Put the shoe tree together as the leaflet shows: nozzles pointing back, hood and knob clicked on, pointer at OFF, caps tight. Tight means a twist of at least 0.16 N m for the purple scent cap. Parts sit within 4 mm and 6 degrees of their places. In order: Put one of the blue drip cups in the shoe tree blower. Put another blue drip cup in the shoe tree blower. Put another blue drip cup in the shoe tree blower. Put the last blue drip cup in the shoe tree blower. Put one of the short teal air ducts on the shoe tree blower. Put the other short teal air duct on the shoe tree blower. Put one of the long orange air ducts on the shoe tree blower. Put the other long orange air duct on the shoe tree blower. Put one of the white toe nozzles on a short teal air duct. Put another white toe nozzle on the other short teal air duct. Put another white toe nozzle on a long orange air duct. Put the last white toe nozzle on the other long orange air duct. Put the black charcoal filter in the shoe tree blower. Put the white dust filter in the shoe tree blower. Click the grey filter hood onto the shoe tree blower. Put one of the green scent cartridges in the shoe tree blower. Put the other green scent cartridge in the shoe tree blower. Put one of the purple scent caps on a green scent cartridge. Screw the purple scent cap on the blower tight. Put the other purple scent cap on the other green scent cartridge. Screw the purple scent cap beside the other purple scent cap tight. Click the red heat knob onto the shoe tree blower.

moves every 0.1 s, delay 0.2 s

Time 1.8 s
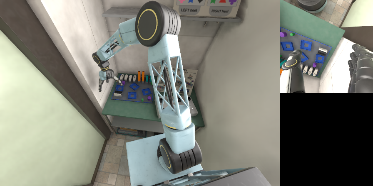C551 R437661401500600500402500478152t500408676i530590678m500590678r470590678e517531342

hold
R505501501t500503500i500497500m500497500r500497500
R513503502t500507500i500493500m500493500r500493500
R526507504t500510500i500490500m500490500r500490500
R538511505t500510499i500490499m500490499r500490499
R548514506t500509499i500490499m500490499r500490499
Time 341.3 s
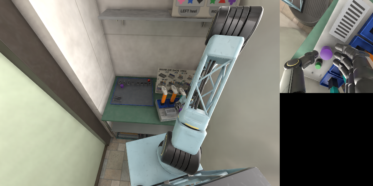C551 R602710368497600497445501583050t500462676i530535678m500536678r470535678e576532342

R501501499500501500500t500510500i500490500m500490500r500490500
R501501499500504500500t500504500i500498500m500498500r500499500e497501503
R501500499500511500500t500503499m500498499r500501500
R500500499500530500500t500510496i500498498m500493497r500497498
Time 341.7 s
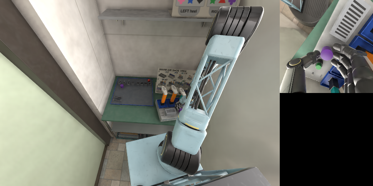C551 R602710368497600497446501584039t500469676i530527678m500531679r470527678e576532342

R499501499500549500500t500519492i500492497m500488496r500491497
R499501499500560500500m500488497
R498500500500562500500t500519493i500491498m500483496r500492498
R498500500500562500500t500518494e479502510
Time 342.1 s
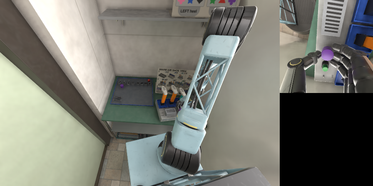C551 R602711367495600499502501600036t500473674i530523675m500533678r470521676e573533344

R498500501500562500500m500482496
R499500501500561500500i500498500m500480496r500497500
R499500501500559500500t500518494i500498500
R500500502499556500500m500479495r500498500
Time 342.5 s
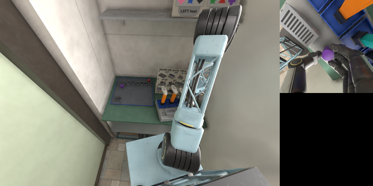C551 R601711367496600503578501563036t500475674i530517674m500533678r470517675e565534348

R500500502499553500500i500498500m500478495r500498500
R500500502500551500500
R501500501500548500500e475508511
R501500501500546500500
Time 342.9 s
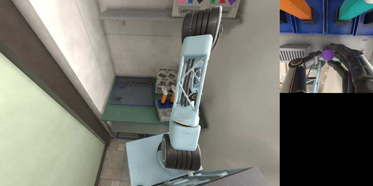C551 R601711368500600505600501491035t500475675i530515675m500533679r470514675e555536352

R501500501500538500500t500517494m500479495
R501500500500530500500i500501500r500501500
R501500500500525500500t500515495i500501501m500480495
R500500500500524500500
